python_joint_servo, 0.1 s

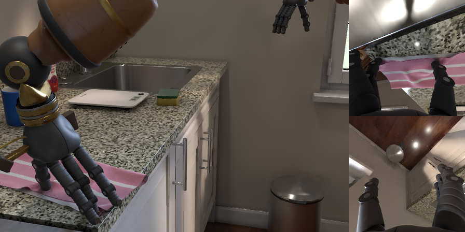R joints 53 0 62 0 -114 -90, 698 -238 1114, 0 0 -100, 0 100 0, 126, tips 0 -75 145, 23 74 147, 0 74 147, -23 74 147. L joints -36 75 41 123 -66 135, 179 802 934, 8 -21 -97, 94 35 0, 114, tips 0 67 147, 23 -98 133, 0 -65 150, -23 -98 133. Torso joints 915. Camera -432 949 1263, 82 -48 -30, -50 -86 0
right.servo_j([0.921, 0.000, 1.074, -0.001, -1.995, -1.572])
right.gripper.move(0.126)
right.move_thumb(0.000, -0.075, 0.145)
right.move_index(0.023, 0.074, 0.147)
right.move_middle(0.000, 0.074, 0.147)
right.move_ring(-0.023, 0.074, 0.147)
left.servo_j([-0.635, 1.314, 0.714, 2.145, -1.151, 2.352])
left.gripper.move(0.114)
left.move_thumb(0.000, 0.067, 0.147)
left.move_index(0.023, -0.098, 0.133)
left.move_middle(0.000, -0.065, 0.150)
left.move_ring(-0.023, -0.098, 0.133)
torso.move(0.915)

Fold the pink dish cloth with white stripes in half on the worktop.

right.servo_j([0.923, -0.006, 1.072, -0.007, -1.996, -1.570])
left.servo_j([-0.565, 1.277, 0.656, 2.105, -1.163, 2.390])
left.gripper.move(0.091)
left.move_thumb(0.000, 0.061, 0.148)
left.move_index(0.023, -0.092, 0.138)
left.move_middle(0.000, -0.053, 0.151)
left.move_ring(-0.023, -0.092, 0.138)
